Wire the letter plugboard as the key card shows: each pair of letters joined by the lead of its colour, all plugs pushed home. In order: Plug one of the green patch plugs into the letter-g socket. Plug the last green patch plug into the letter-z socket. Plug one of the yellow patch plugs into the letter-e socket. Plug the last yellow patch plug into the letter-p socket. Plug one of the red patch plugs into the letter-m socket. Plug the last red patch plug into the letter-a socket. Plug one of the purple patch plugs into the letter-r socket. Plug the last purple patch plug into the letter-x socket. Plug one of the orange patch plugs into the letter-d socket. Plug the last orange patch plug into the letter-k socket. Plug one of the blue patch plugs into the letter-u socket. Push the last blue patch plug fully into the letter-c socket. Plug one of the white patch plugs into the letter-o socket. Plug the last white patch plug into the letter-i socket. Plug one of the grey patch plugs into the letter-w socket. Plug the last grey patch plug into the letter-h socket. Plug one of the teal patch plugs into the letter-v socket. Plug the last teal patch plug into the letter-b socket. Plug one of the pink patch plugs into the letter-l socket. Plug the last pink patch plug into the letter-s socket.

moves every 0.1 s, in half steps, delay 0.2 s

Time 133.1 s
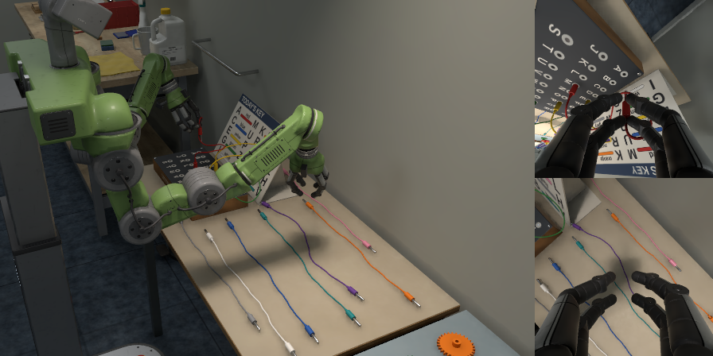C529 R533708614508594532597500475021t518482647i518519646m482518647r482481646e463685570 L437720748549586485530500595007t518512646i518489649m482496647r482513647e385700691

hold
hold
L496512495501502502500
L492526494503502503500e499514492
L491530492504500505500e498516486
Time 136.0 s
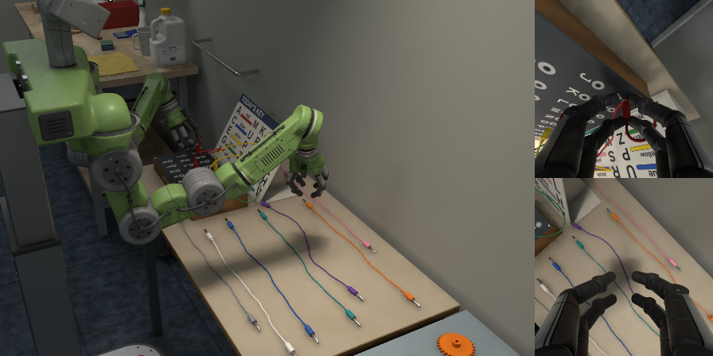C529 R532708614508594532597500475021t518482647i518519646m482518647r482481646e463685571 L435738747547587487531498595013t518515647i518485647m482496646r482513647e384710686

Lm500508497r500493498
hold
L499498496
hold
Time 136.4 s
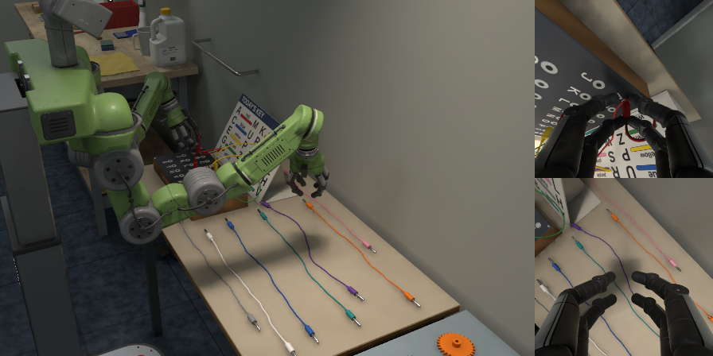C529 R533708614508594532597500475021t518482647i518519646m482518647r482481646e463685570 L435738747546588486531499595013t518515647i518485647m482497647r482514647e384709686

L501500497m500507497
L501504497
L503514497
L505524496
L505528496m500504499r500495499
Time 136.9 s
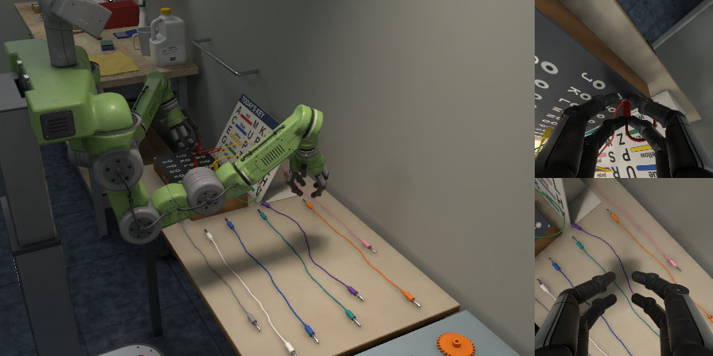C529 R532707614508594532597500475021t518482647i518519646m482518647r482481646e463685570 L435738747546588487531498595013t518515647i518485647m482497646r482514647e384709686

L503530497m500504499
L503530497
hold
hold
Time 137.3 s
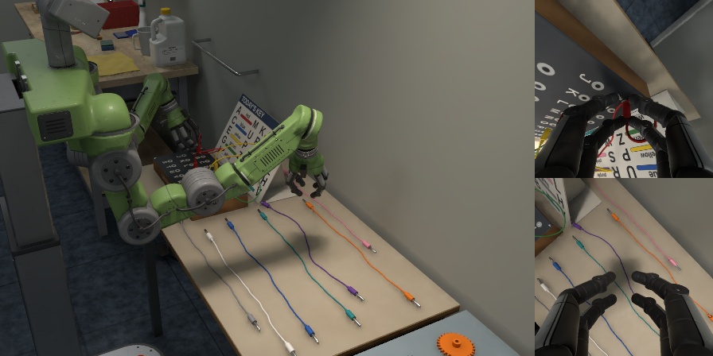C529 R532707613508594532597500475021t518482647i518519646m482518647r482481646e463685571 L435739747548587487531497595013t518515647i518485647m482496646r482514646e384710686

L501526496
L499512496
L499498498
L499496498
hold
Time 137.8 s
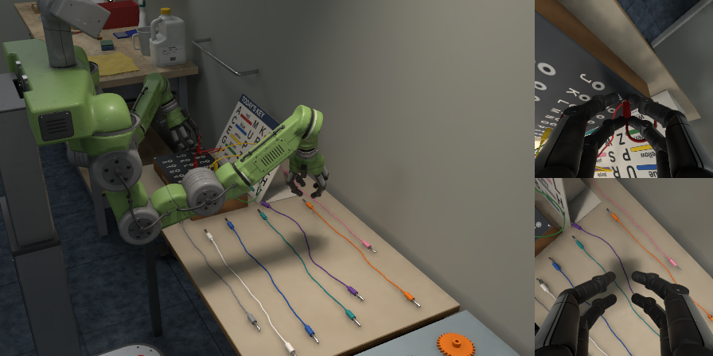C529 R533708614508594532597500475021t518482647i518519646m482518647r482481646e463685571 L435739747547587486531498595013t518515647i518485647m482496646r482514647e384709686

L499498496m500506498r500496499
hold
Lm500488499r500501499
Lt500504500i500496500m500481499r500505499
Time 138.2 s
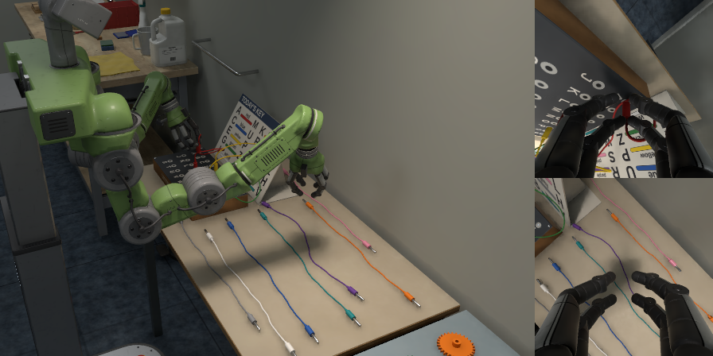C529 R532708614508594532597500475021t518482647i518519646m482518647r482481646e463685570 L435738747546588486531499595013t518515647i518485647m482497647r482514647e384709686

Lm500481499r500506499
Lm500492501r500506500
Lm500500501r500505500
hold
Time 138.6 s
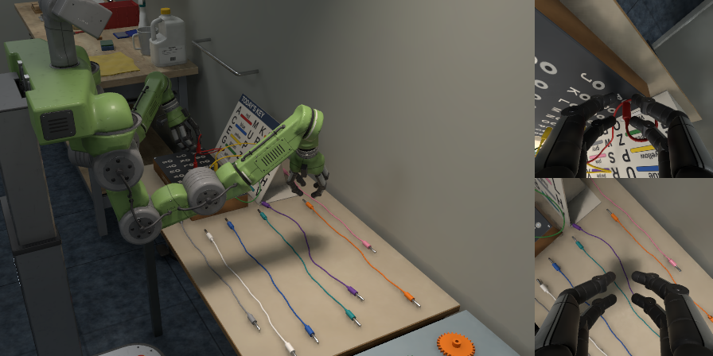C529 R533708614508594532597500475021t518482647i518519646m482518647r482481646e463685570 L435738747546588486531499595021t518518647i518482647m482479646r482518646e384709686

L499498498499500503500
L499498498499500504500
L502498499500500506500r500501501
L502500499505500515500r500500501
L504502499508500527500
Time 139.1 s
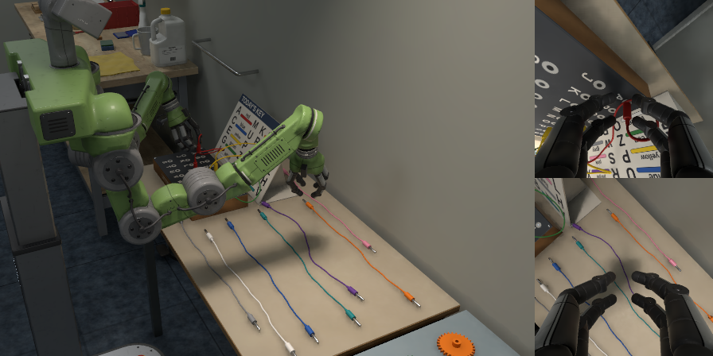C529 R532708614508594532597500475021t518482647i518519646m482518647r482481646e463685570 L435738747544589486531500595021t518518647i518481647m482481647r482520646e385708686

L506502498510500532500
Re503502501 L506502500510500532500r500499500e533482498
L506502498512500530500
L506502498510500524500
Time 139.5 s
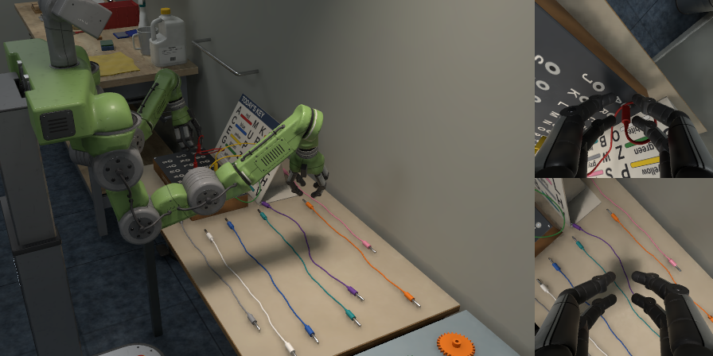C529 R533708614508594532597500475021t518482647i518519646m482518647r482481646e463685570 L436740747526596491531500595021t518518647i518481647m482481647r482520647e391705686

L503502497505500515500
hold
hold
Lr500499500
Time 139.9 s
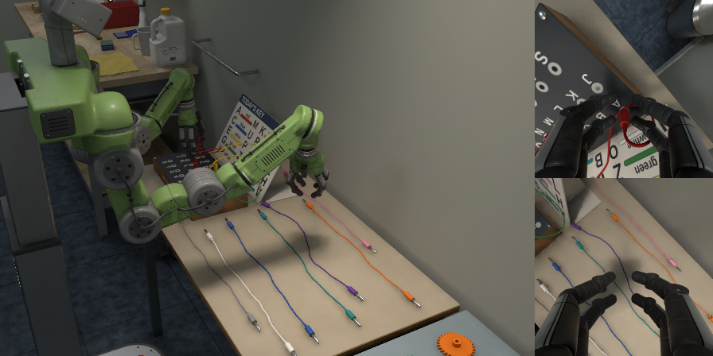C529 R533708614508594532597500475021t518482647i518519646m482518647r482481646e463685570 L436740747511599496531500595021t518518647i518481647m482481647r482519647e394704686

hold
L498500501500498500500
hold
hold
hold
